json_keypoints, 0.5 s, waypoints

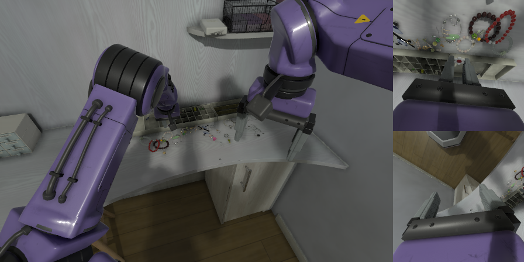R 421 52 329, 0 0 -100, 0 100 0, 94. L 609 452 71, 29 23 -93, -62 78 0, 23. Camera 123 41 602, 64 36 -68, 49 -87 0
{"right": {"points": [420.6, 52.2, 448.8, 420.7, -4.7, 328.8, 420.7, 109.3, 328.8]}, "left": {"points": [574.9, 424.9, 182.3, 596.1, 469.0, 70.6, 622.9, 435.4, 70.7]}}

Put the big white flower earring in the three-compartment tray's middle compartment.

{"right": {"points": [420.8, 52.6, 448.7, 420.8, -4.4, 328.7, 420.8, 109.6, 328.7]}, "left": {"points": [576.8, 525.8, 172.8, 596.8, 569.7, 61.5, 621.4, 544.7, 61.6]}}
